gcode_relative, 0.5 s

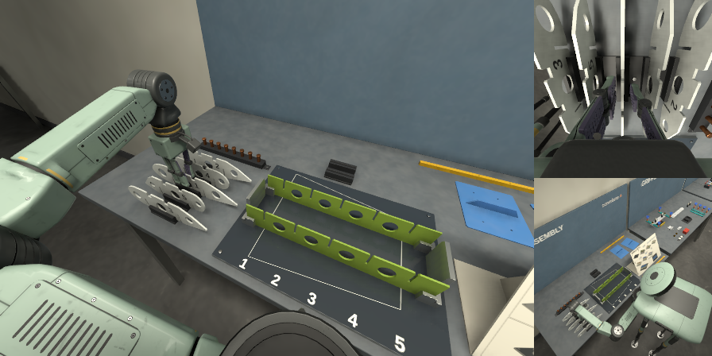R 592 364 58, 0 0 -100, 98 -20 0, 23. Base. Head 15 43. Camera 236 22 458, 70 19 -69, 26 -97 0

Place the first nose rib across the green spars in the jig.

G91 G1 X-0.1 Y0.1 Z-0.4 A0.0 B0.0 C0.0 S0.0
